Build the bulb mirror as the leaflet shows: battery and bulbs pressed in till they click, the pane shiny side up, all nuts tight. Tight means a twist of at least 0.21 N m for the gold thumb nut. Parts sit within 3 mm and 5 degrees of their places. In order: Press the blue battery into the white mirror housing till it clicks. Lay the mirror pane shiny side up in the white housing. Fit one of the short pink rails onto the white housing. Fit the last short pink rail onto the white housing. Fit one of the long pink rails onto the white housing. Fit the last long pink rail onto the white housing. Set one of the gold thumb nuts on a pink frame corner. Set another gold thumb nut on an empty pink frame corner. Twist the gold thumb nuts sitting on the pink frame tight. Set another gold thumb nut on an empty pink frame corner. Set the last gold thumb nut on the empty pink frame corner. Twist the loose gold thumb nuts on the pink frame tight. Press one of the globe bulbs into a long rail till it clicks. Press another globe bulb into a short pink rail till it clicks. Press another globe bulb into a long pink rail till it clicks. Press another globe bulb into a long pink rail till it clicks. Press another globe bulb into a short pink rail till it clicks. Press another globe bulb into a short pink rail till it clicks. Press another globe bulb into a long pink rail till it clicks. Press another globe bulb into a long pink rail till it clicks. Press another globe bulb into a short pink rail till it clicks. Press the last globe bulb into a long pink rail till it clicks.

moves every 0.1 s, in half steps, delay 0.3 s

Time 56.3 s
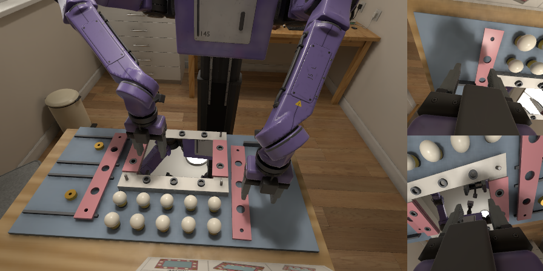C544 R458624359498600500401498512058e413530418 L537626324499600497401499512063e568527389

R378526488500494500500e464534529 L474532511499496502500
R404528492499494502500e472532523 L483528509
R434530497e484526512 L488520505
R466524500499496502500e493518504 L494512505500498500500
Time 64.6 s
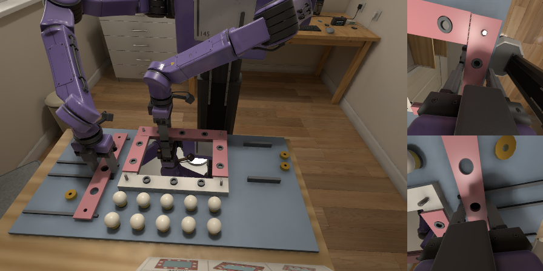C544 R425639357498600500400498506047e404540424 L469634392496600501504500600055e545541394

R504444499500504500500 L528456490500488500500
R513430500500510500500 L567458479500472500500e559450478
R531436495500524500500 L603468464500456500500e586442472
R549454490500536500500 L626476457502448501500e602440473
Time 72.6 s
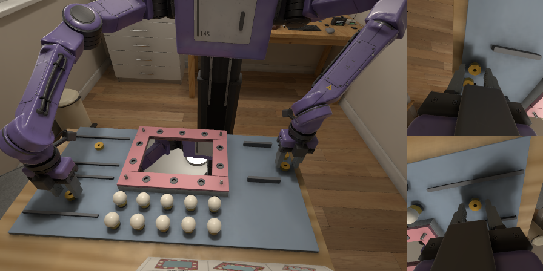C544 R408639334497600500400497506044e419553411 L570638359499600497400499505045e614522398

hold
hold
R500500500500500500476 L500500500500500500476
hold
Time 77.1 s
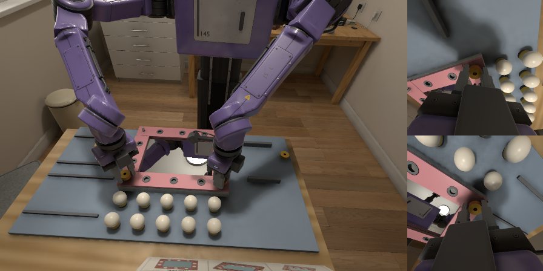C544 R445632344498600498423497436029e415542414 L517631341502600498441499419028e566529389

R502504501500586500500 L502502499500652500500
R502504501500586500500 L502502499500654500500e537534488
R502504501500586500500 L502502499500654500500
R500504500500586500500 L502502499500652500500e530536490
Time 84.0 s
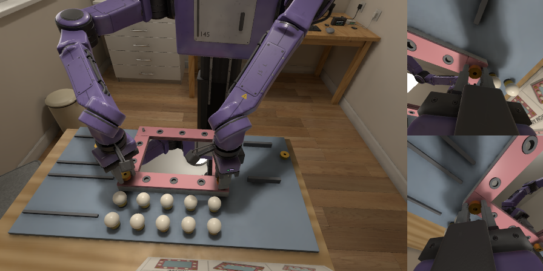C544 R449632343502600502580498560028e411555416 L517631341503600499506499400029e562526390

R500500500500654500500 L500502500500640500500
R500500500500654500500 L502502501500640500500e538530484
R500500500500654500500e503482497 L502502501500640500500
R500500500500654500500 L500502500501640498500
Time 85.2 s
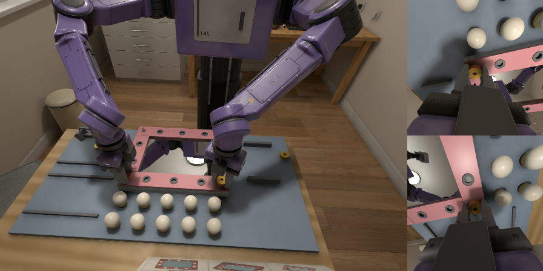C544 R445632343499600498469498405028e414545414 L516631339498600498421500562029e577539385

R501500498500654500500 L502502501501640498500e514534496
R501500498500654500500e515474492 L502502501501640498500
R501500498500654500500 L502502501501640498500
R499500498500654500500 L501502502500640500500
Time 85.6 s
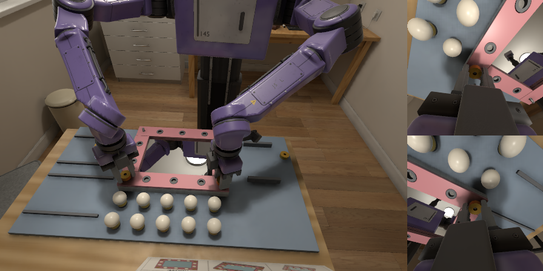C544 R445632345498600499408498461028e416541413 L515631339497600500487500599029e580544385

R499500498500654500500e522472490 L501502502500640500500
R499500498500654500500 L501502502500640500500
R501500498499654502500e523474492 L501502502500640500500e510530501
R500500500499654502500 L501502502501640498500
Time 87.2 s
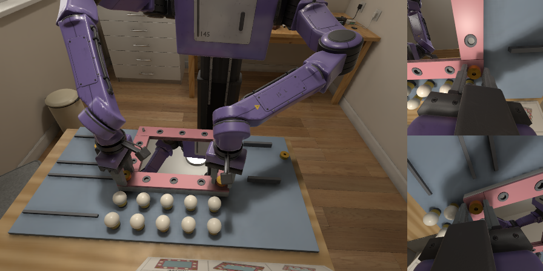C544 R449632344501600502521498598036e426529409 L516631341501600502596499472036e584554385

R500500500500342500500e467536513 L500500500500358500500
R500498500500340500500 L500500500500356500500
R500500500500342500500 L500498500500354500500e490476499
R500500500500342500500 L499498502500354500500
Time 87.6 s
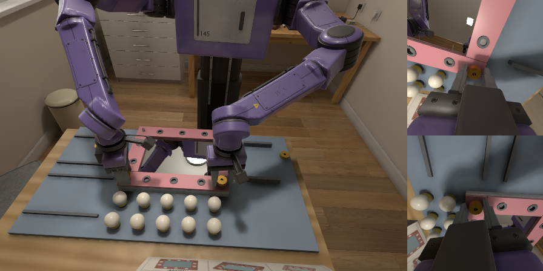C544 R448632345499600502460498592036e421533411 L515631341500600502596499528036e583551385

R500500500500342500500e478534510 L498498499500354500500
R500500500500340500500 L500500500500356500500
R499500502500340500500 L501500498500356500500e489476503
R499500502500340500500 L500500500499356502500
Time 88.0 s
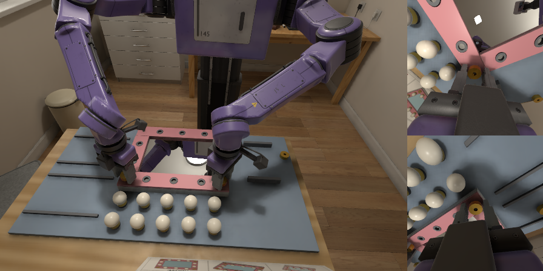C544 R446632345498600501404498527036e417538412 L515631340498600502546499589036e581546385

R500500500500340500500e484532510 L500500500499354502500
R500500500500340500500 L500500500500354500500
R500500500500340500500 L500500500500354500500e478474504
R500502500500340500500 L498500499500356500500
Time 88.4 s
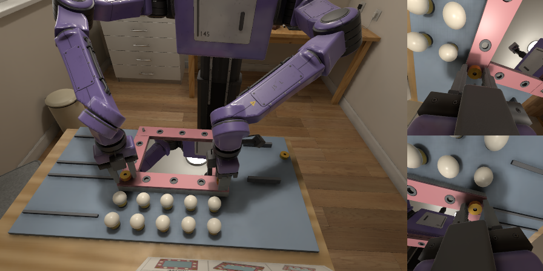C544 R445632344498600499418498443036e415543414 L515631339497600499469500595036e578542385

R500502500500340500500e494524506 L500500500500356500500
R501500498500342500500 L502498501500356500500
R500498500500342500500e491528510 L502498501499354502500
R500498500498340499500 L502498501499354502500
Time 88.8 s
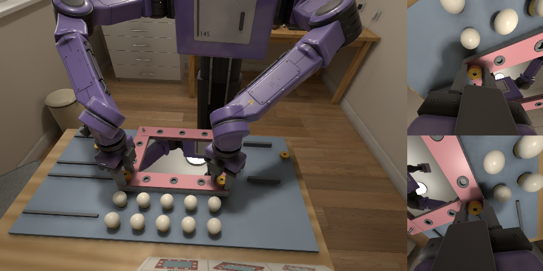C544 R445632342500600498493498400036e413547414 L516631339498600497410500543036e574537386

R500500500500340500500 L500498500499354502500e472470510
R500500500498340499500 L500498500500356500500
R500500500500340500500e496520505 L499498502500356500500
R500500500500340500500 L500500500500356500500
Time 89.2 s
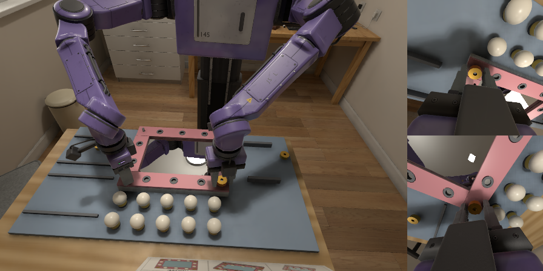C544 R447632341502600499573498431036e412551416 L517631340500600497407499464036e570532387

R500500500500340500500e496522505 L500500500500356500500e466478515
R500500500500340500500 L502500501500356500500
R500500500500368500500 L502498501500380500500
R502500501500414500500 L502500501500422500500
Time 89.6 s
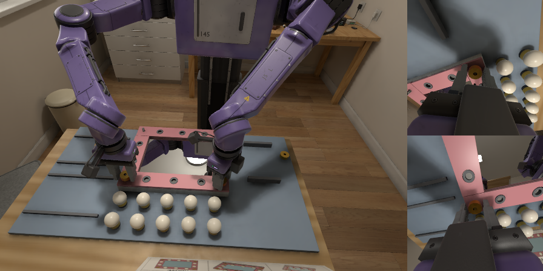C544 R449632342502600500599498513036e412554416 L517631341502600498461499408036e564528389

L500500500
hold
R500500500
L500500500500500500500
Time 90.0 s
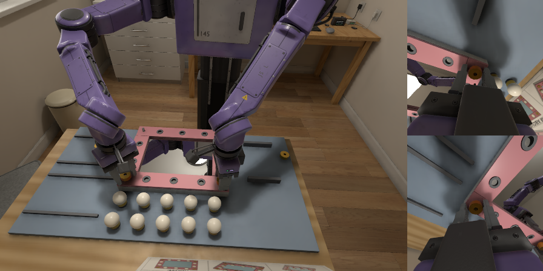C544 R449632343501600502569498573036e411556417 L517631342503600500522499402036e560526391

hold
R500500500500500500484 L500500500500500500484
hold
hold
hold
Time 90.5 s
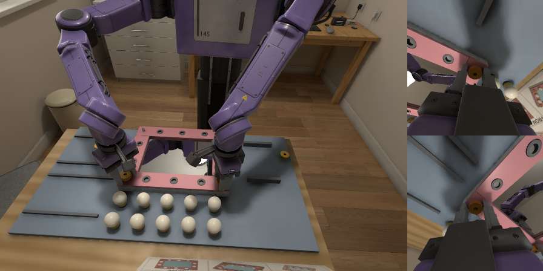C544 R449632343501600502567498574036e411556417 L517631341503600500524499403032e560526391

R498500499500508500500e499508502 L500500500500508500500
R498500499500548500500e500502500 L500500500500544500500
R500500500500594500500 L500500500500586500500e529512488
R500500500500632500500 L500500500500618500500
R500500500500648500500e501482498 L500500500500634500500
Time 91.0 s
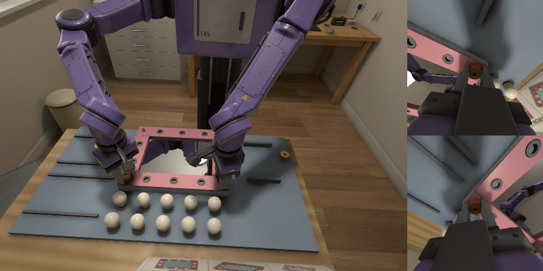C544 R449632344502600502568498573028e411556417 L517631341503600500522499403029e560526391

R500500500500652500500 L500500500500638500500
R500500500500654500500 L500500500500640500500e540526485
R500500500500654500500 L500500500500640500500
R500500500500654500500e503480497 L499500502502638501500
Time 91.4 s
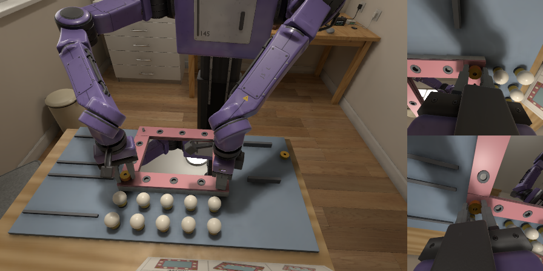C544 R449632342502600500599498514028e412554416 L517631341503600498461499408029e565529389

R500500500500654500500 L499500502502638501500
R500500500500654500500e502482499 L499500502502638501500
R500500500500654500500 L499500502502640501500
R500500500500654500500e506482494 L501498502500640500500e530532490
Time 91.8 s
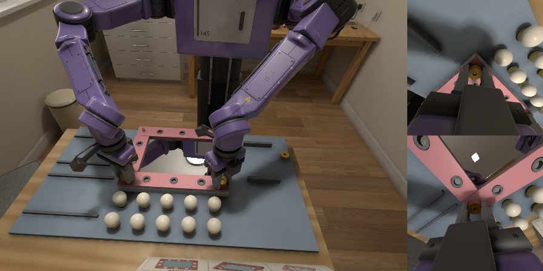C544 R447632341502600499576498435028e412550415 L517631340501600496408499461029e571533387

R501500498500654500500 L501500502500640500500
R501500498500654500500e511478491 L501500502501640498500
R501500498500654500500 L501500502501640498500
R501500498500654500500e511480493 L502500501501640498500e516534495
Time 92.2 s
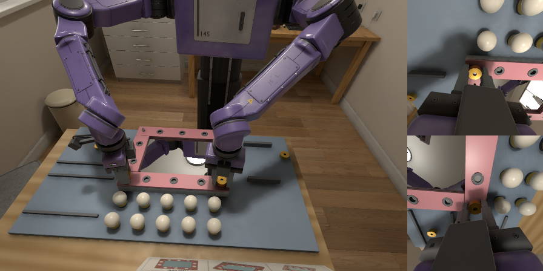C544 R445632342500600498500498400028e413547415 L516631339498600497407499537029e576538385

R501500498500654500500 L502500501501640498500
R501500498500654500500 L502500501501640498500
R501500498500654500500e515474492 L502500501501640498500e516530496
R501500498500654500500 L502500501501640498500
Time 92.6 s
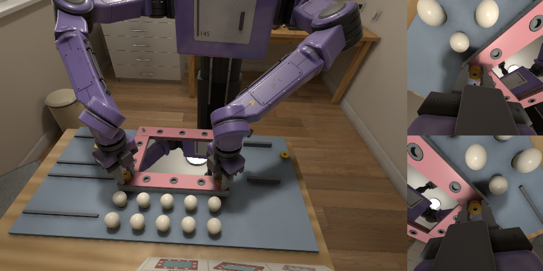C544 R445633344498600499425498434028e415543414 L515631339497600499459500591029e579543385

R501500498500654500500e515478492 L502500501501638498500
R499500498500654500500 L502500501500638500500
R499500498500654500500 L502500501500640500500e513530500
R499500498499654502500 L502500499500640500500
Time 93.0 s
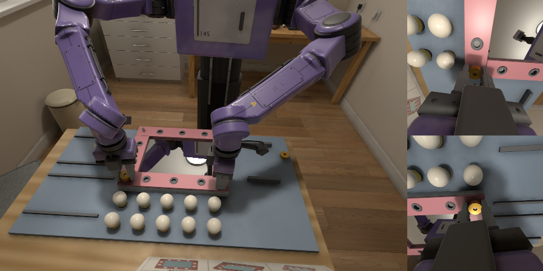C544 R446633346498600501401498513028e417538412 L515631340498600501535500594029e581547385

R499500498499654502500e526470489 L502500499500640500500
R499500498499650502500 L502500501500636500500
R499500498499630502500 L502500501501618498500e506522502
R499500498499604502500 L502500501501594498500
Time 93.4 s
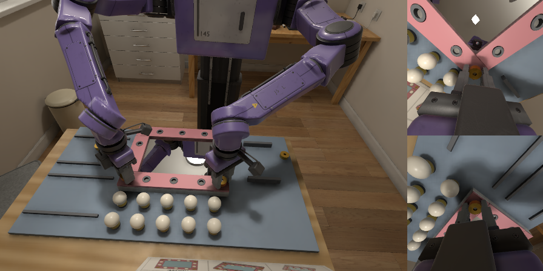C544 R448633346499600502445498583028e421534411 L515632341499600502591500542029e583552385

R498500499499566502500 L502500501500558500500
R498500499499534502514 L502500501500530500514
R498500499500512500507 L502500501500510500507
L500500500
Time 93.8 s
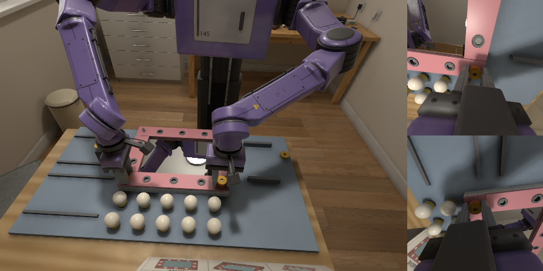C544 R449633345501600502512498599028e425530409 L515632341501600502598499480029e584555385

hold
R500498500500490500500 L498500499500492500500
R500500500500450500500e486512504 L499500502500460500500
R500500500500402500500 L499500502500420500500
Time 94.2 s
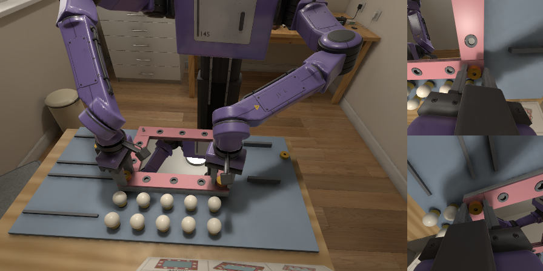C544 R449633345501600502521498598035e425530409 L516632341501600502596499472036e584555385

R499500502500364500500e467530511 L499500502500388500500e495482496
R499500502500346500500 L499500502500374500500
R500500500500342500500e469536513 L500498500500370500500
R500500500500340500500 L500498500500370500500
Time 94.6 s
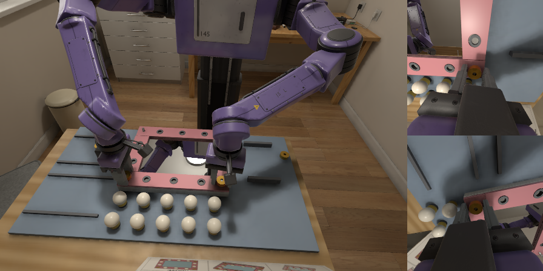C544 R448633345500600502491498600035e423532410 L515632341501600502600499496036e583553385

R501500498500340500500 L501498498500370500500e490478499
R500500500500340500500 L501500498500370500500
R500500500500340500500e481534509 L500500500502370501500
R500500500500340500500 L500500500500370500500e487478500
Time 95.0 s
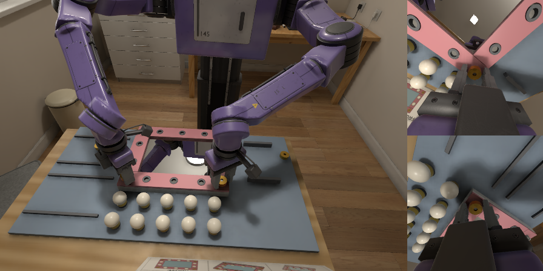C544 R447633346498600501418498557035e418537412 L515632341499600502578500563036e582549385

R500500500500342500500 L500498500500370500500
R498500499500342500500 L500500500500370500500
R500500500500342500500e488526507 L500498500500370500500e487478502
R500500500500340500500 L500500500500370500500
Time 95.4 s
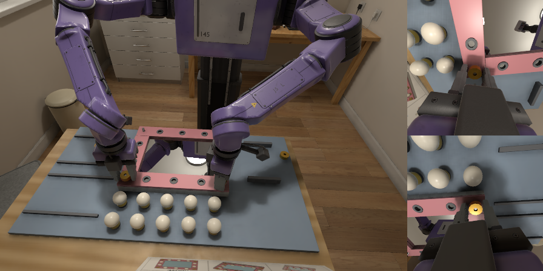C544 R445633345498600500404498472035e415543413 L515632339498600501517500599036e580545385

R499500502500340500500 L500498500500370500500
R500500500500340500500e489526507 L499500502500370500500e484478504
R500500500500340500500 L499498502499370502500
R500500500500340500500 L501500502499368502500
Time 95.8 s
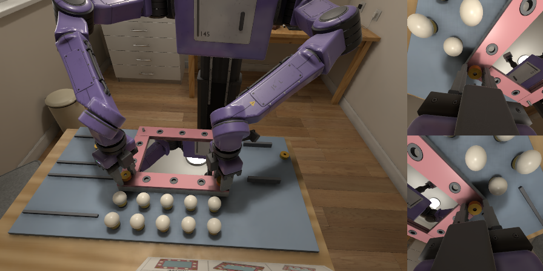C544 R445633343499600498460498408035e414546414 L516632339498600499447500585036e577541385

R500498500498340499500e491522508 L502498501499368502500
R502500501500340500500 L502500501500370500500
R502500501500340500500e493526510 L502500501500370500500
R500500500500340500500 L500500500500370500500e472476508
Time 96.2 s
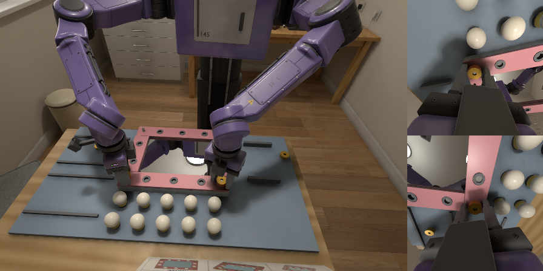C544 R446633341501600498546498411035e413550415 L516632339498600497404499528036e574537386

R498500499500342500500 L501500498500370500500
R498500499500342500500 L501498498500370500500
R500500500500340500500e496518505 L500498500500370500500e473476513
R500500500500348500500 L500498500499376502500
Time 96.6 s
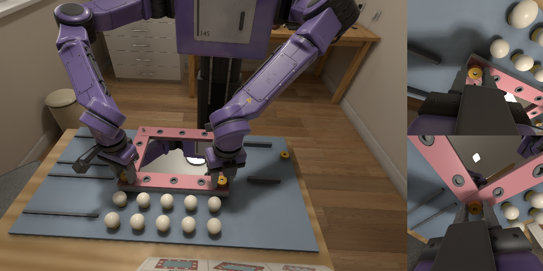C544 R448633342502600500598498480035e412554416 L517632340501600497409499458036e570532387

R501500502500388500500 L500500500499410502500
L500500500500450500500
L502500501500482500500
hold
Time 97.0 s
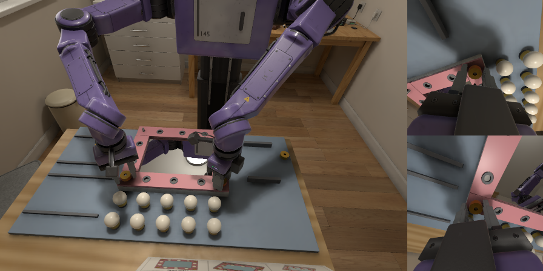C544 R449633343501600501579498562035e411556417 L517632341502600498459499409036e565529389

L500500500
hold
R500500500500500500485 L500500500500500500484
hold
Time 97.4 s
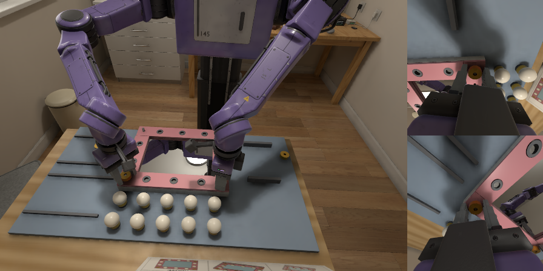C544 R449633344501600501567498574035e411557417 L517632341502600498472499404036e565528389

hold
hold
R498500499500526500500 L500500500500522500500
R500500500500572500500e500496500 L499500502500562500500
